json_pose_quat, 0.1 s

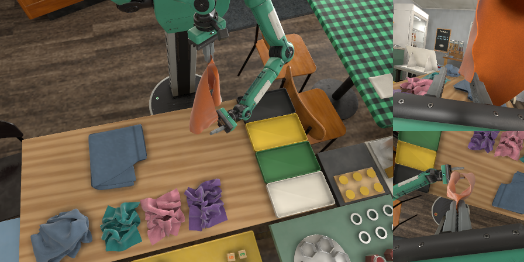R 491 -35 596, 19 9 -98, 42 -91 0, 2. L 567 -23 199, 33 -91 26, -94 -34 0, 42. Base. Camera 1034 -239 1293, -39 13 -91, 25 97 3
{"right": {"position": [0.491, -0.035, 0.596], "rotation": [0.022, -0.971, -0.215, -0.102], "gripper": 0.002}, "left": {"position": [0.567, -0.023, 0.199], "rotation": [0.455, 0.500, -0.349, 0.649], "gripper": 0.042}, "base": [0.000, 0.000, 0.000]}

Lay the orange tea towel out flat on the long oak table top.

{"right": {"gripper": 0.003}, "left": {"position": [0.558, -0.009, 0.197], "rotation": [0.456, 0.499, -0.349, 0.649]}}
